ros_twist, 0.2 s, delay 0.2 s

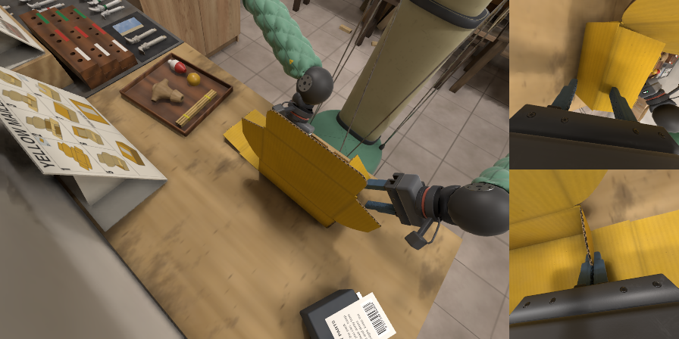R 709 29 25, 57 7 -82, 11 -99 0, 2. L 644 277 80, 11 -64 -76, 9 -75 65, 60. Base. Camera 1007 244 612, -33 -32 -89, -76 65 5

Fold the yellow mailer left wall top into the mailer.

right_twist: {linear: {x: 0.000, y: -0.001, z: -0.002}, angular: {x: 0.00, y: 0.00, z: -0.01}}
right_gripper: {position: 0.000}
left_twist: {linear: {x: 0.019, y: -0.041, z: -0.035}, angular: {x: 0.51, y: -0.12, z: 0.15}}
left_gripper: {position: 0.053}
cmd_vel: {linear: {x: 0.000, y: 0.000}, angular: {z: 0.00}}
